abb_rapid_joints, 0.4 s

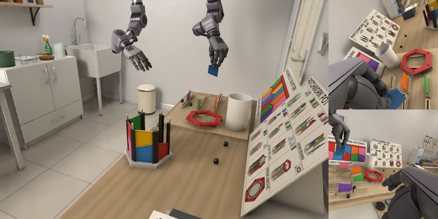R joints -7 -5 76 -124 63 111, 349 12 182, -16 43 -89, 63 73 24, 96, tips 15 -12 123, 26 105 124, 5 106 125, -16 106 122, -40 102 103. L joints -33 8 115 -24 -58 57, 277 367 216, 0 0 -100, -73 -68 0, 0, tips 16 -39 124, 21 -52 126, 5 -53 124, -12 -43 56, -28 -40 51. Torso joints 732. Base. Camera 1365 552 426, -85 -35 -39, -39 92 2
T_ROB_R: MoveAbsJ [-6.8,-4.6,76.1,-123.7,63.4,110.7], vmax, fine, tool0;
T_ROB_R: g_MoveTo 96.0;
T_ROB_R: Set_thumb [15.1,-12.0,123.1];
T_ROB_R: Set_index [25.9,105.5,124.4];
T_ROB_R: Set_middle [5.0,106.2,125.3];
T_ROB_R: Set_ring [-16.1,106.2,121.7];
T_ROB_R: Set_little [-39.7,102.0,103.2];
T_ROB_L: MoveAbsJ [-32.8,7.7,115.2,-23.8,-58.4,56.7], vmax, fine, tool0;
T_ROB_L: g_MoveTo 0.0;
T_ROB_L: Set_thumb [15.6,-39.1,124.1];
T_ROB_L: Set_index [20.8,-52.3,125.8];
T_ROB_L: Set_middle [5.0,-53.4,124.5];
T_ROB_L: Set_ring [-11.8,-43.1,56.1];
T_ROB_L: Set_little [-27.8,-40.3,50.7];
Set_torso [732.0];
Set_base [0.0,0.0,0.0];

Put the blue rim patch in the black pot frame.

T_ROB_R: Set_thumb [15.0,-11.9,123.1];
T_ROB_R: Set_index [25.9,105.4,124.4];
T_ROB_R: Set_ring [-16.1,106.2,121.8];
T_ROB_L: MoveAbsJ [-26.5,0.8,112.3,-32.9,-69.0,67.4], vmax, fine, tool0;
T_ROB_L: g_MoveTo 0.5;
T_ROB_L: Set_thumb [17.6,-56.1,118.1];
T_ROB_L: Set_index [19.9,-40.6,121.0];
T_ROB_L: Set_middle [5.0,-48.4,122.5];
T_ROB_L: Set_ring [-11.6,-42.7,56.1];
T_ROB_L: Set_little [-27.4,-39.6,51.3];
Set_base [0.1,0.0,0.0];
